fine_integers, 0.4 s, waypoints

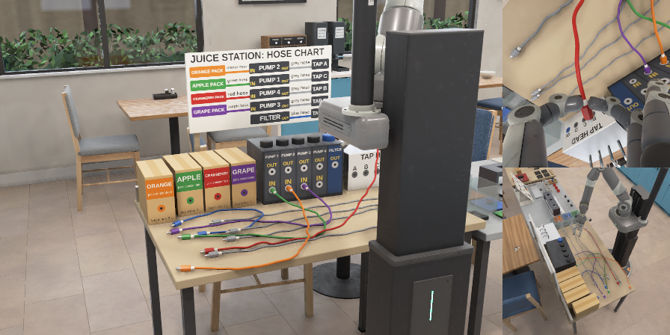R 424 -166 1025, 18 3 -98, 60 79 14, 6, tips 0 -17 158, 30 107 171, 0 13 160, -30 99 175. Base. Camera -1181 764 1508, 92 -28 -29, -30 -96 -2
42414,-16635,102487,9704,28134,1354,612,0,-1661,15787,3034,10658,17125,0,1282,15983,-3034,9902,17494,0,0,0

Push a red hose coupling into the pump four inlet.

45078,-12939,102463,5576,29286,2112,0,0,87,14700,3034,10805,17053,0,-1412,14188,-3034,9856,17518,-2,1,-3
